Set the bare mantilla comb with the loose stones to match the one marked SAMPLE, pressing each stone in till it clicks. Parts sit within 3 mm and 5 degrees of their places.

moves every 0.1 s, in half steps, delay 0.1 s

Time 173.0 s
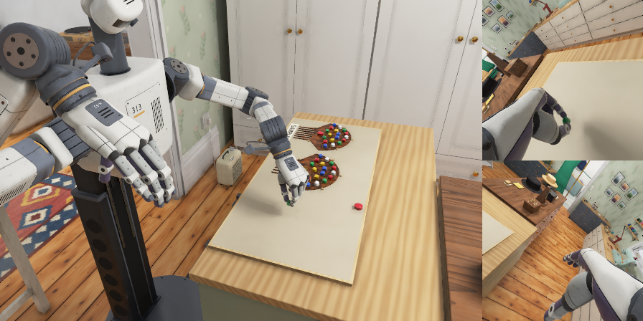C531 R457578366500600500592500461096t515488623i521606624m504606625r487607622l472604602e377586356 L534674481500600500447500585003t515466624i516441625m507455563r490458556l478458551e505631585

L551500618
L551500618
L551500616
L551500614
L548504606
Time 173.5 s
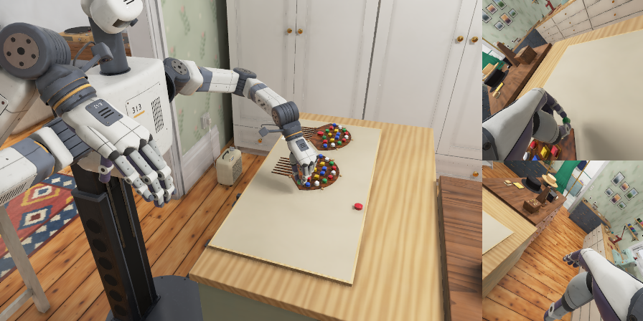C531 R457578366500600500592500461096t515488623i521606624m504606625r487607622l472604602e377586356 L547674511500600500447500585003t515466624i516441625m507455563r490458556l478458551e495618604

L542508594
L531518571
L520524547
L511524524
L504520510
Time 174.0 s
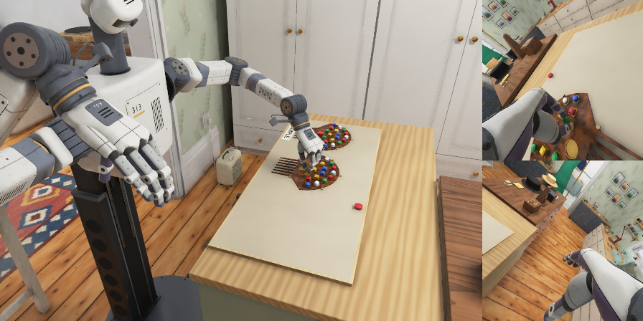C531 R457578366500600500592500461096t515488623i521606624m504606625r487607622l472604602e377586356 L554677526500600500447500585003t515466624i516441625m507455563r490458556l478458551e490614609

L500514502
hold
hold
hold
L500504500
L500508500
